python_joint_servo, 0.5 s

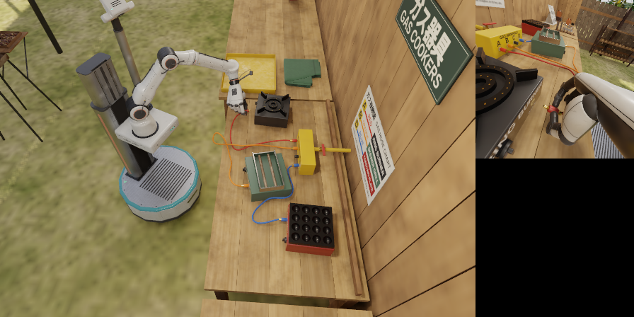R joints -53 37 84 -69 87 125, 576 400 856, 33 10 -94, 32 -95 1, 1, tips 25 51 154, 29 82 156, 9 64 88, -15 62 79, -31 60 72. Torso joints 423. Base. Camera 1221 -848 2212, -30 52 -80, 88 47 -2
arm.servo_j([-0.928, 0.643, 1.472, -1.203, 1.523, 2.174])
arm.gripper.move(0.001)
arm.move_thumb(0.025, 0.051, 0.154)
arm.move_index(0.029, 0.082, 0.156)
arm.move_middle(0.009, 0.064, 0.088)
arm.move_ring(-0.015, 0.062, 0.079)
arm.move_little(-0.031, 0.060, 0.072)
torso.move(0.423)
base.move(0.000, 0.000, 0.000)

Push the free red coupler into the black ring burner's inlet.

arm.servo_j([-0.928, 0.644, 1.470, -1.202, 1.526, 2.174])
arm.gripper.move(0.000)
arm.move_thumb(0.029, 0.066, 0.147)
arm.move_index(0.029, 0.066, 0.146)
arm.move_middle(0.009, 0.064, 0.089)
arm.move_ring(-0.014, 0.061, 0.079)
